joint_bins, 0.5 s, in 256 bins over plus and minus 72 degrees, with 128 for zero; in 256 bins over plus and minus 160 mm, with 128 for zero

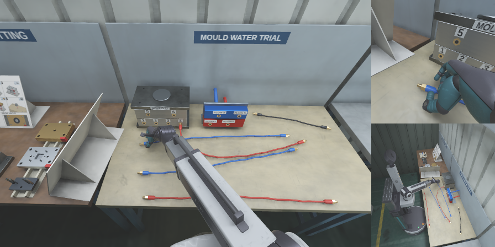R joints -30 75 85 18 -35 18, 604 397 27, -13 45 -88, 98 19 -5, 15, tips 17 24 104, 17 71 105, 6 37 87, -8 32 78, -18 32 70. Torso joints 695. Base. Camera 32 174 822, 66 1 -75, 2 -100 0

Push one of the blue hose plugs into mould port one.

129 123 137 136 131 118 41 128 128 128 128 128 128 128 128 128 128 128 128 128 128 128 128 128 128 128
